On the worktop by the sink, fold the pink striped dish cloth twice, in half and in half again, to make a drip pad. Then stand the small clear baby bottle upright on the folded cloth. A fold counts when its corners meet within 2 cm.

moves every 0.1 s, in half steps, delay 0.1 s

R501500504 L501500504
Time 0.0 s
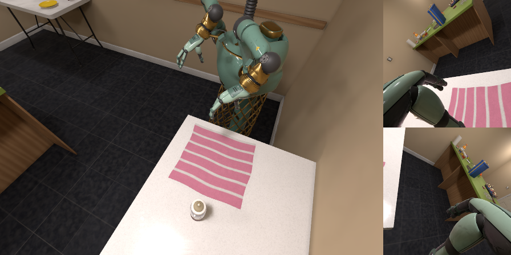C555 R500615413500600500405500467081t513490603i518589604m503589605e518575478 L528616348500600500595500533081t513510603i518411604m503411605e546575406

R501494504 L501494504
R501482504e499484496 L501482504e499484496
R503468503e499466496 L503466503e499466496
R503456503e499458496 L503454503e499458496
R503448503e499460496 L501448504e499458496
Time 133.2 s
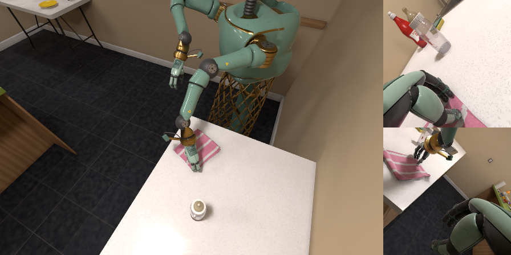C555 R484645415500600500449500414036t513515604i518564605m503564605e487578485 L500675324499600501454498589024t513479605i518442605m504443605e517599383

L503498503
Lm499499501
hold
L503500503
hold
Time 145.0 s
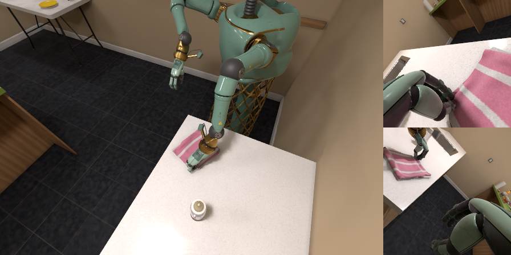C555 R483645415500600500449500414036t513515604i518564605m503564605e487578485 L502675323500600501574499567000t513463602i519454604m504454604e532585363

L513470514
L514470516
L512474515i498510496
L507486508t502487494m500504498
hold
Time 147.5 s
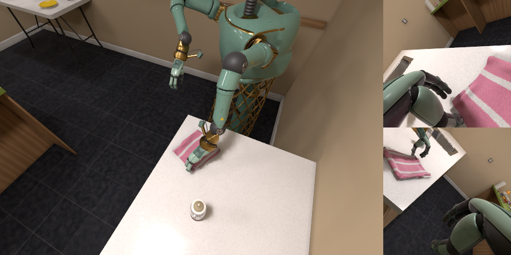C555 R484645415500600500449500414036t513515604i518564605m503564605e487578486 L503669323500600501571499570041t512487604i518434605m503433605e533580365

L496498506498466501500
L496500506500466500500
L498500505499464498500
L499500504497464499500
L498500505498464501500
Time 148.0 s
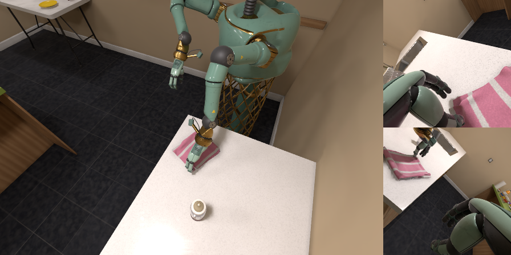C555 R483645415500600500449500414036t513515604i518564605m503564605e487578486 L501669324501600500546500589043t512488604i518433605m503433605e524581374

L498498505498464501500
L498498505498466501500
L498500505500466500500
L496500506500464500500
L498500505497464499500
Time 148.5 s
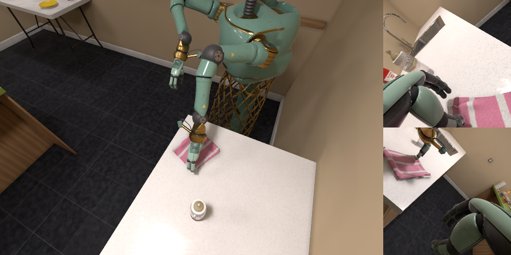C555 R484645415500600500449500414036t513515604i518564605m503564605e487578486 L500669324500600500514500599043t512488604i518433605m503433605e518585382

L498500505497466499500
L498498505498466501500
L498498505498464501500
L498498505500464500500
L498500505500466500500
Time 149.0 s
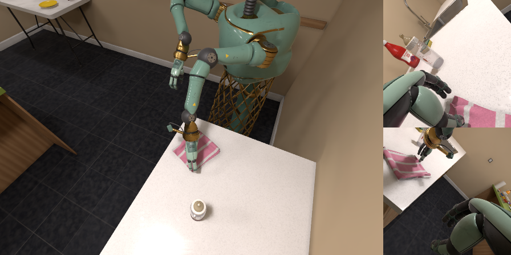C555 R483645415500600500449500414036t513515604i518564605m503564605e487578485 L498669325501600498479502598043t512488604i518433605m503433605e516592388

L499500504498468501500
L500498506498470501500
L500498506498476501500
L502498506500484500500
L501498504500492500500
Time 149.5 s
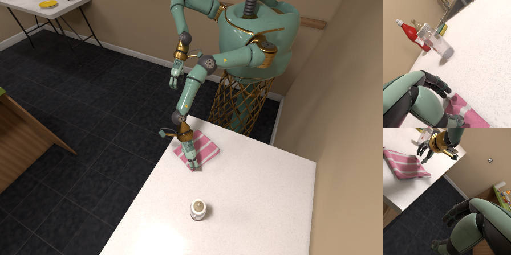C555 R483645415500600500449500414036t513515604i518564605m503564605e487578485 L497670325501600498452502588043t512488604i518433605m503433605e515598387

hold
hold
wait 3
L505498502
hold
hold
